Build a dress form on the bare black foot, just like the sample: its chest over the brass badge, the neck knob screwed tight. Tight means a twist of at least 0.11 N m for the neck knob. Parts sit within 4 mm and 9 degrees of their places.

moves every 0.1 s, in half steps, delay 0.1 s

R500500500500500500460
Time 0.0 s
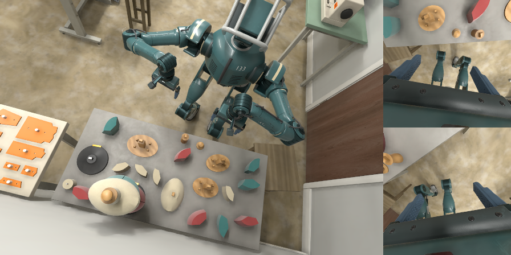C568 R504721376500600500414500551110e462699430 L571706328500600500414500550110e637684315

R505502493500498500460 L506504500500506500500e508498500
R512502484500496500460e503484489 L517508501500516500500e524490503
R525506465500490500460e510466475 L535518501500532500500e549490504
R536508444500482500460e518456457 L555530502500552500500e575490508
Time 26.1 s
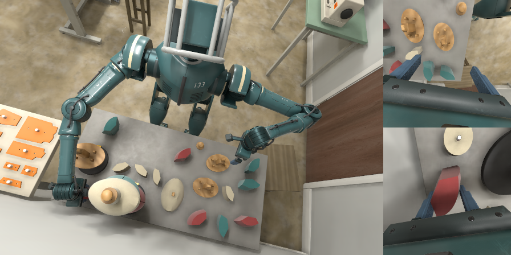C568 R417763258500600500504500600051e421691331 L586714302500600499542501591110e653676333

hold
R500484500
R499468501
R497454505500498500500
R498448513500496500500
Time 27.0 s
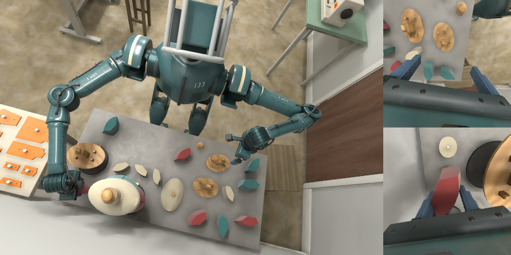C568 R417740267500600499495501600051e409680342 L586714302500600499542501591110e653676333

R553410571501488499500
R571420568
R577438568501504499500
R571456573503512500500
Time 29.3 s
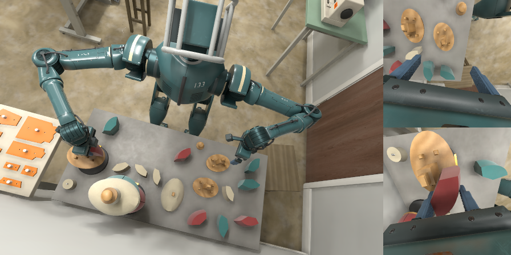C568 R427730304500600501513500599051e395675371 L586714302500600499542501591110e653676333

R499510501
R499508501
R500510500
R500512500
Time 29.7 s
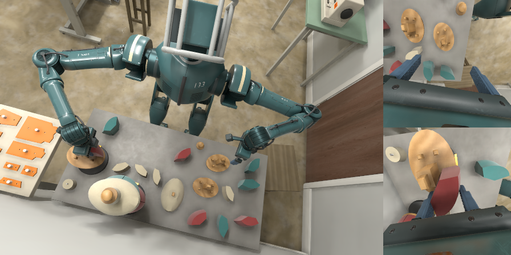C568 R427732304500600500513500599051e394676372 L587714302500600499542501591110e653676333

R500510500
R500508500
R500508500
R501510499
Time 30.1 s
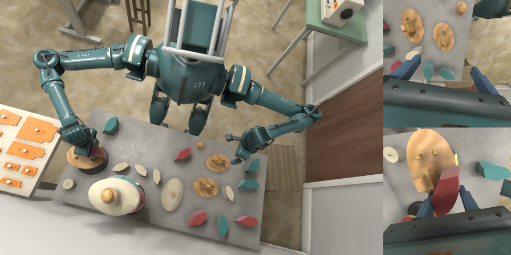C568 R427734304500600500513500599051e394677371 L586714302500600499542501591110e653676333

R501510499
R500508500
hold
R500500500499500501517
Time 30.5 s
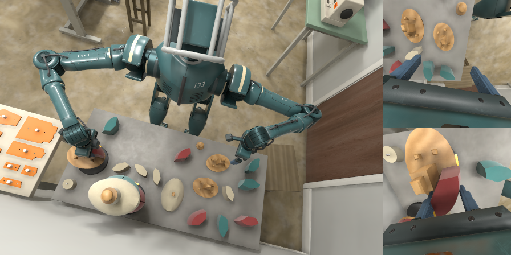C568 R428736304500600500513500599051e395677371 L586714302500600499542501591110e653676333

hold
hold
hold
hold
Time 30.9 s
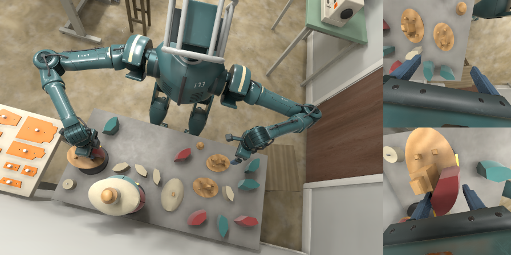C568 R428736304499600500513500599068e394677371 L586714302500600499542501591110e653676333

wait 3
R500486500
R500466500
R501440501
R504420502500500500515
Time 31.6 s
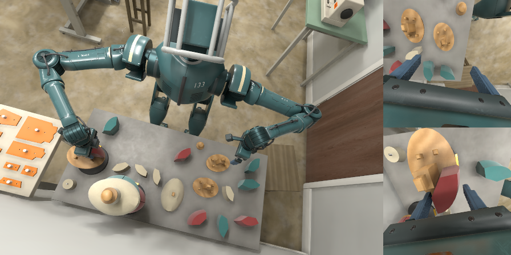C568 R428731304499600500513500599068e394675372 L586714302500600499542501591110e653676333

R517420501
R535432501501498499500e507474481
R562452501501496499500e512472468
R586474501500494500500
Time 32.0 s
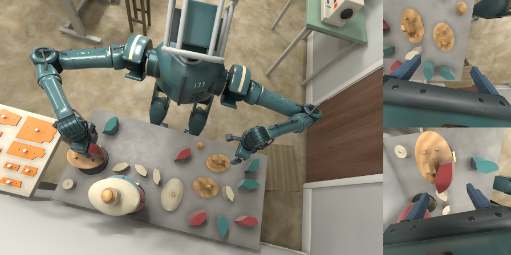C568 R433715304500600500512500599083e396670368 L586714302500600499542501591110e653676333

R608496500500492500500
R617510502500492500500
R620522503501492499500
R616524501500494497500e546490422
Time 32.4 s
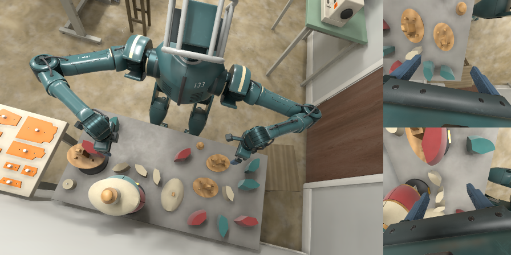C568 R457714305499600500507500600083e403668353 L586714302500600499542501591110e653676333

R619524501499492499500
R619522501500492500500
R619528501501492499500
R616530498500492497500
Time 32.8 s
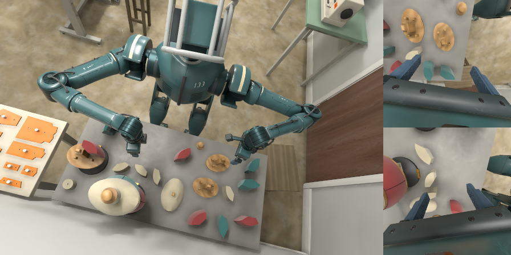C568 R479719306499600500502500600083e413666339 L586714302500600499542501591110e653676333

R616532501499492499500e585504430
R617534502499494499500e597502435
R616538501499494499500e603516441
R611544498499492499500e601524450
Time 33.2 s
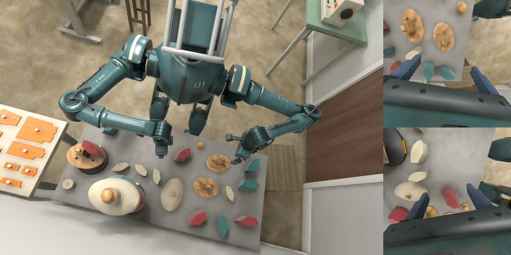C568 R508727306500600500496500600083e438668320 L586714302500600499542501591110e653676333

R596556500
R578566500499494499500
R548570500
R521566497
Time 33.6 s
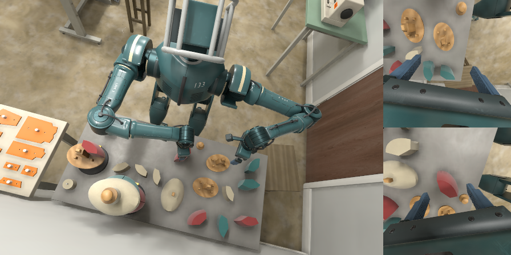C568 R526738307500600500491500600083e453674314 L587714302500600499542501591110e653676333

R506548497
R501532499
R500514500
hold
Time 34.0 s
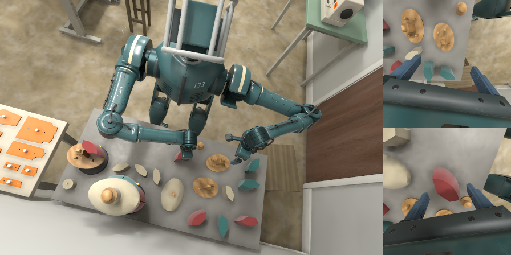C568 R530749307500600500491500600083e456680313 L586714302500600499542501591110e653676333

hold
hold
R500510500
R500524500
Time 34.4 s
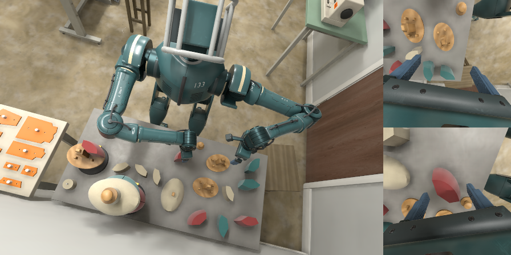C568 R529750307500600499491501600083e456680313 L586714302500600499542501591110e653676333

R499538501
R497546500
R499544499
R500534500
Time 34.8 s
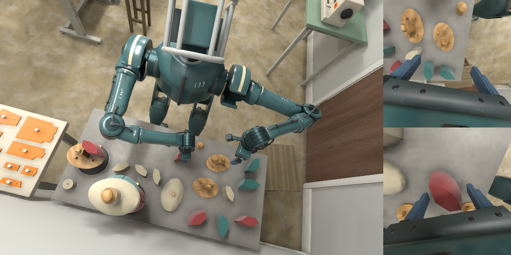C568 R529759307500600500491500600083e457685314 L586714302500600499542501591110e653676333

R500524500
R499516499
hold
R500502500
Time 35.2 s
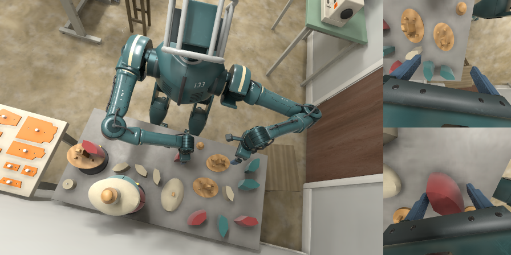C568 R529763306500600500491500600083e457687314 L586714302500600499542501591110e653676333

R500500500500500500460
R500500500500500500460
R500500500500500500460
R500500500500500500468
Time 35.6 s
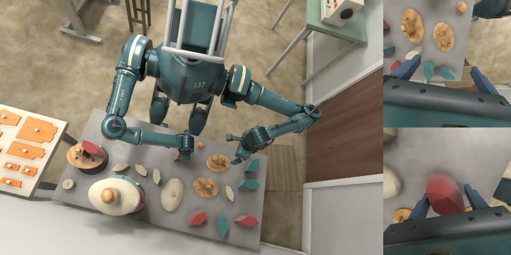C568 R529763306500600499491501600064e457687314 L586714302500600499542501591110e653676333

hold
hold
hold
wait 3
R500486500
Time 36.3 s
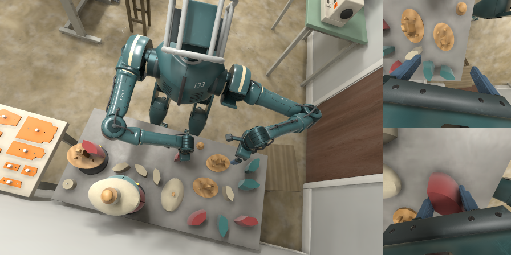C568 R529763306500600500491500600050e457687314 L586714302500600499542501591110e653676333

R499472501
R494462503
R487452504
R467440508
